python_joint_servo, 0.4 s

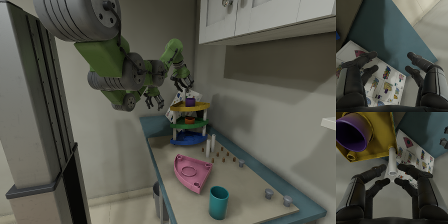R joints -55 43 30 44 136 108 73, 513 344 318, 39 27 -88, -57 82 0, 24, tips 18 -19 146, 18 20 146, -18 13 144, -18 -12 144. L joints 51 -5 35 93 125 145 24, 357 527 167, 16 14 -98, -66 75 0, 66, tips 18 41 147, 18 -41 147, -18 -41 147, -18 41 147. Torso joints 847. Base. Camera 147 -586 478, 25 92 -29, 96 -26 0
right.servo_j([-0.956, 0.750, 0.523, 0.762, 2.372, 1.893, 1.272])
right.gripper.move(0.024)
right.move_thumb(0.018, -0.019, 0.146)
right.move_index(0.018, 0.020, 0.146)
right.move_middle(-0.018, 0.013, 0.144)
right.move_ring(-0.018, -0.012, 0.144)
left.servo_j([0.892, -0.087, 0.612, 1.624, 2.178, 2.523, 0.417])
left.gripper.move(0.066)
left.move_thumb(0.018, 0.041, 0.147)
left.move_index(0.018, -0.041, 0.147)
left.move_middle(-0.018, -0.041, 0.147)
left.move_ring(-0.018, 0.041, 0.147)
torso.move(0.847)
base.move(0.000, 0.000, 0.000)

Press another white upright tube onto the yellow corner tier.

right.servo_j([-0.933, 0.738, 0.607, 0.770, 2.320, 2.018, 1.190])
right.gripper.move(0.029)
right.move_thumb(0.018, -0.022, 0.146)
right.move_index(0.018, 0.023, 0.146)
right.move_middle(-0.018, 0.022, 0.146)
right.move_ring(-0.018, -0.021, 0.146)
left.servo_j([0.891, -0.089, 0.613, 1.625, 2.177, 2.524, 0.417])
left.move_thumb(0.019, 0.041, 0.147)
